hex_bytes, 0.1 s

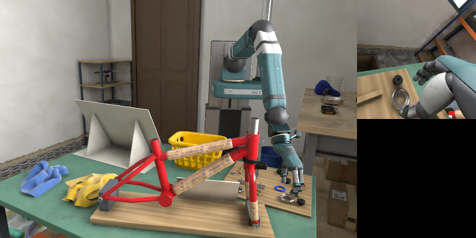R 377 427 773, 0 100 0, 10 0 -99, 58, tips 15 10 124, 21 83 125, 4 84 125. Base. Camera 1234, 0 26 97, 100 -2 0

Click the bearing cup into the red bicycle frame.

7FE804866800800800647800800800800800800800800800800800800
